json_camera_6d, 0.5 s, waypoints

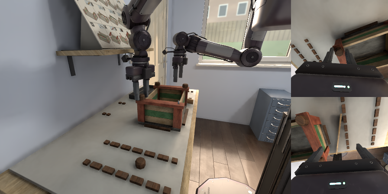R 191 -113 791, 3 94 34, 45 -32 83, 110. L -16 -6 553, 2 94 34, 73 -25 63, 38. Camera 323, -3 -94 -34
{"right": {"position": [0.191, -0.113, 0.791], "rotation": [-0.892, -0.131, 0.432, 0.451, -0.319, 0.834], "gripper": 0.110}, "left": {"position": [-0.016, -0.006, 0.553], "rotation": [-0.679, -0.237, 0.695, 0.734, -0.246, 0.633], "gripper": 0.038}}

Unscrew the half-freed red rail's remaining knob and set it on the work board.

{"right": {"position": [0.191, -0.113, 0.791], "rotation": [-0.892, -0.132, 0.432, 0.451, -0.318, 0.834], "gripper": 0.110}, "left": {"position": [-0.015, -0.005, 0.553], "rotation": [0.282, -0.337, 0.898, 0.959, 0.075, -0.273], "gripper": 0.038}}
